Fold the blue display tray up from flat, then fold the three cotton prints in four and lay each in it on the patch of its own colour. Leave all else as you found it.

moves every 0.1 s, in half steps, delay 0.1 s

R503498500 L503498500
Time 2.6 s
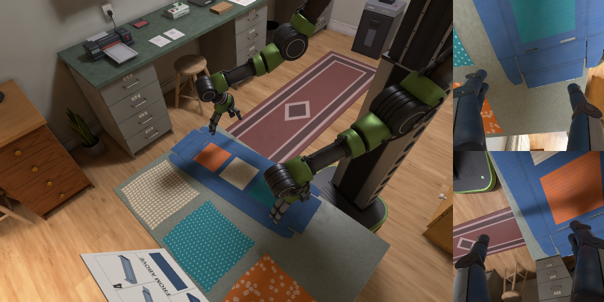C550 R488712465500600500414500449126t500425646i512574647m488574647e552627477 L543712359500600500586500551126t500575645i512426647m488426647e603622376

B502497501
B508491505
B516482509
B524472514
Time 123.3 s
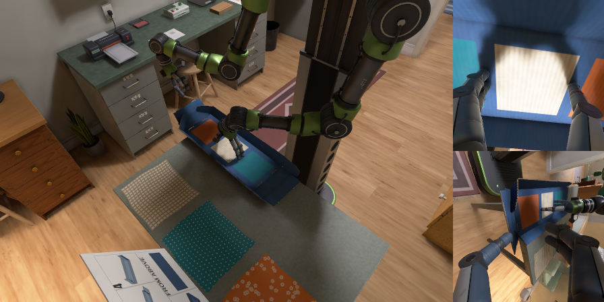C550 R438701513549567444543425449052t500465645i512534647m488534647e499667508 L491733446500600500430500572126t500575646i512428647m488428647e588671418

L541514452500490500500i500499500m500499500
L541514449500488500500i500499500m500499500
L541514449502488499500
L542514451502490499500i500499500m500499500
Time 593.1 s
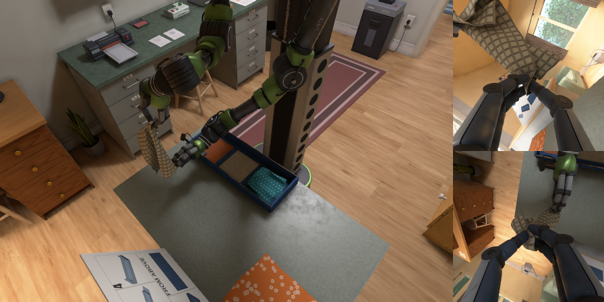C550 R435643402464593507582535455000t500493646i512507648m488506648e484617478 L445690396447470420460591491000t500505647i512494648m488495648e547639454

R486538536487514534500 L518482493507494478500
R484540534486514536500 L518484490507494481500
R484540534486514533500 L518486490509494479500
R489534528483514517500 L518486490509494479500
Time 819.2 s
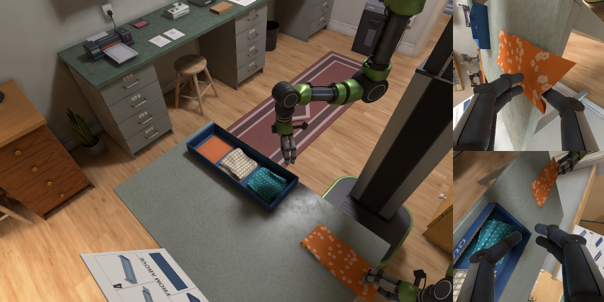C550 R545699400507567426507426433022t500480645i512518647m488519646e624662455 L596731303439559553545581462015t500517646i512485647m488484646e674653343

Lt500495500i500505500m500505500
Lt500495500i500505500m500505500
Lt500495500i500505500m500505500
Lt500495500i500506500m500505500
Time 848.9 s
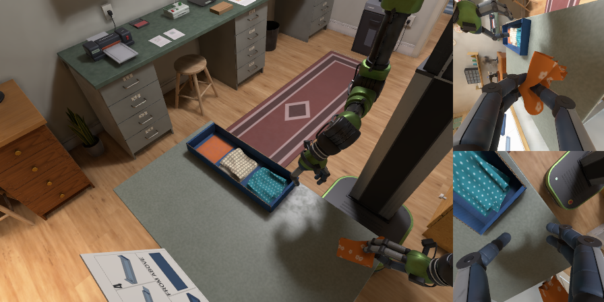C550 R559703383506600498599495509057t500462645i512537646m488536646e623663455 L588695317434547558535588469000t500508647i512493647m488493648e679657353

R482490602496538467500 L467492551503500503500
R482490602496538467500 L466492553503500503500
R482490602496538467500 L467492554503500503500
R483490601494536468500 L467492554503498503500
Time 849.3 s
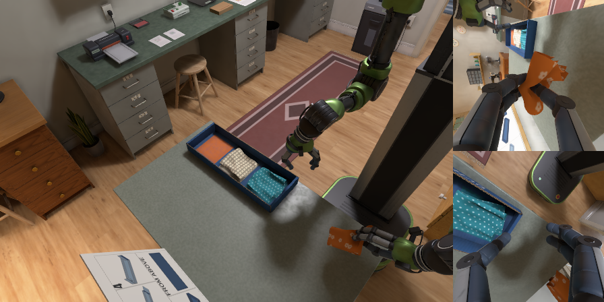C550 R556702399523597492596476488057t500462645i512537646m488536646e625662456 L582694325433545559534589470000t500508647i512493647m488493648e678658355

R483490601494536468500 L467492554503498503500
R482490602494536468500 L467492551503498503500
R482490602496538467500 L467492551
R483490604496536467500 L467494551503500503500
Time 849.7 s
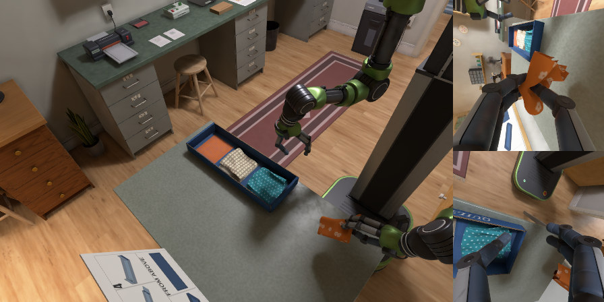C550 R554700415537591482586459471057t500462645i512537646m488536646e625662455 L577693333432543559533590472000t500508647i512493647m488493648e678658358

R483490601494538468500 L467496551503500503500
R485492594492538472500 L466498553503498503500
R487496587491540477500 L466498553503498503500
R489498577490542482500 L467498551503498503500
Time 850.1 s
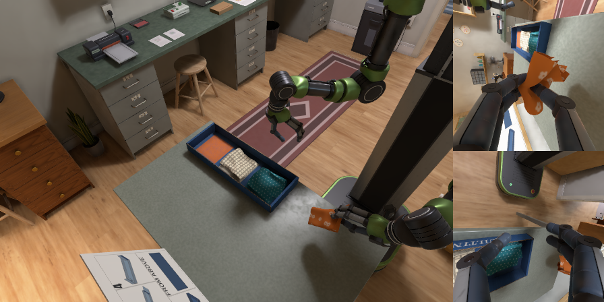C550 R551699430546583469570444456057t500462645i512537646m488536646e621662454 L571692342431542559532591473000t500508647i512493647m488493648e677659360

R490498572487544485500 L466498550
R492500567488546486500 L466500550503500503500
R492500567487546488500 L466500550503500503500
R492500567487546488500 L466500550
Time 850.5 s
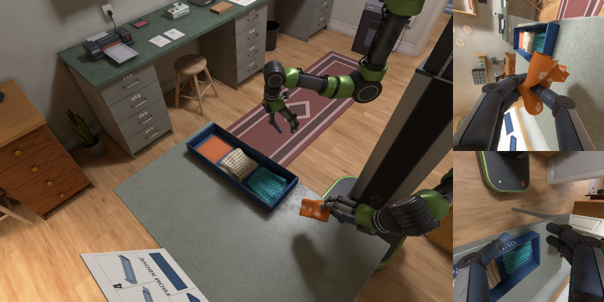C550 R549699441543576451553435445057t500462645i512537646m488536646e619662455 L565692350430540559531592474000t500508647i512493647m488493648e675658362

R492500567487546488500 L467498551503498503500
R493502566487546488500 L466498550503498503500
R493500563488544489500 L468498548
R496500545492532491500 L477498535
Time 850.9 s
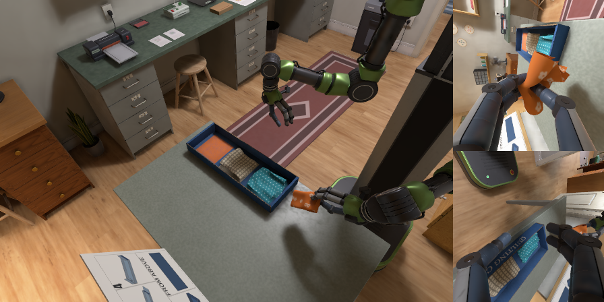C550 R548699451533569436533428439057t500462645i512537646m488536646e618662456 L560693358429538559530592476000t500508647i512493647m488493648e673658363

hold
R502498509499506498500 L498498507501500502500
hold
R503498500
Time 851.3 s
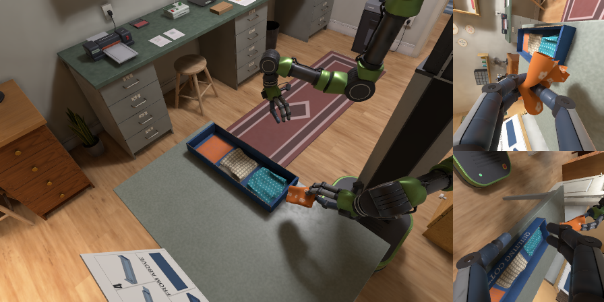C550 R547699454530567432527426438057t500462645i512537646m488536646e617662457 L558692360429538559529593476000t500508647i512493647m488493648e673658364

hold
hold
hold
L504500499
hold
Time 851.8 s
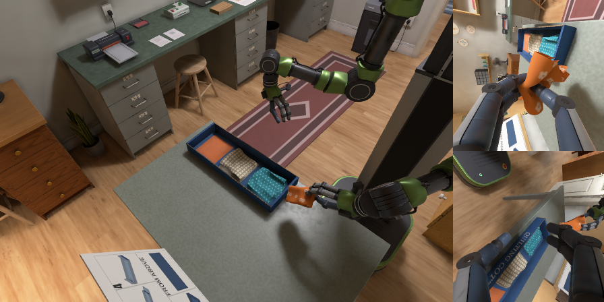C550 R547699454530567432527426438057t500462645i512537646m488536646e617662457 L558692360429538559529593476000t500508647i512493647m488493648e673658364

hold
hold
hold
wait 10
B500495500
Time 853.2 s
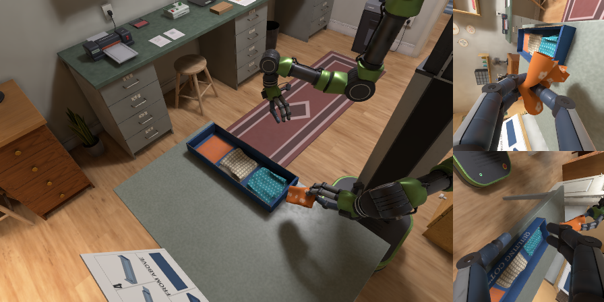C550 R547699454530567432527426438057t500462645i512537646m488536646e617662457 L558693360429538559529593476000t500508647i512493647m488493648e673658364

B500487500
B501478500
L498498507 B501470500
B501462499
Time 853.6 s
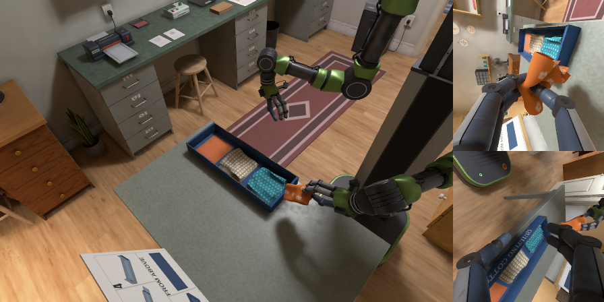C550 R540699461529568432527426438057t500462645i512537646m488536646e611662462 L551692367429537559529593477000t500508647i512493647m488493648e667658370

B501456499
B502450500
B502445500
B502440499
